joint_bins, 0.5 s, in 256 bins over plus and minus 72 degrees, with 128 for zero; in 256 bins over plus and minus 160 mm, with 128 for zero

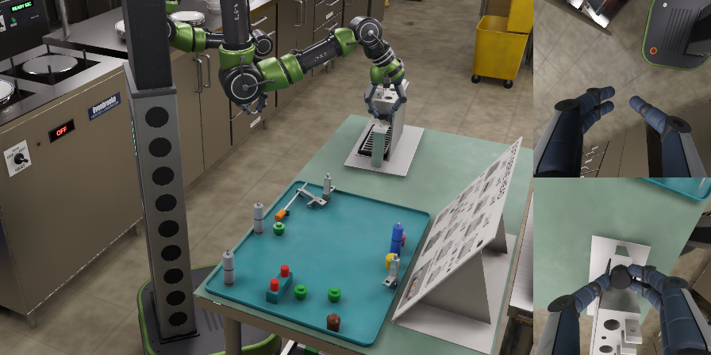R joints 3 -4 118 -12 -76 -162, 482 -262 1082, -2 1 -100, -93 38 2, 22, tips 0 -24 145, 12 16 146, -12 16 146. L joints 2 -27 109 0 -110 0, 249 227 911, 19 1 -98, -98 -4 -19, 20, tips 0 19 145, 12 -18 147, -12 -18 147. Torso joints 841. Base. Camera -266 -1610 1772, 25 82 -51, 96 -29 0

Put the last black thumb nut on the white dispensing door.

128 127 126 128 132 129 15 128 128 128 128 128 128 128 128 128 128 128 128 128 128 128 42 128 128 128 128 128 128 128 128 128 128 128 128 128
